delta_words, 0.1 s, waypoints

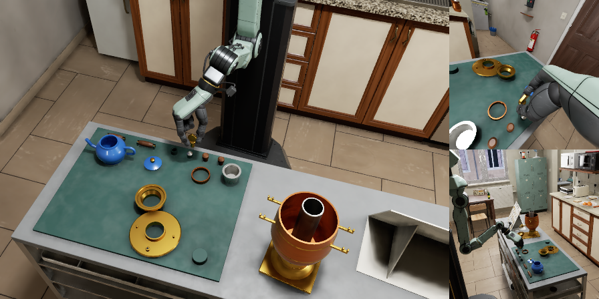R -61 973 839, 10 94 -33, -95 -1 -30, 5, tips 19 40 148, 21 73 150, 8 54 76, -13 52 67. Base. Camera 1093, 3 77 64, 100 -4 0

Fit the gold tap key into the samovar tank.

R right 68 up 20 near 41 tipaway 0 close 5t501511497i502488496m500499501r500500500 B500500500
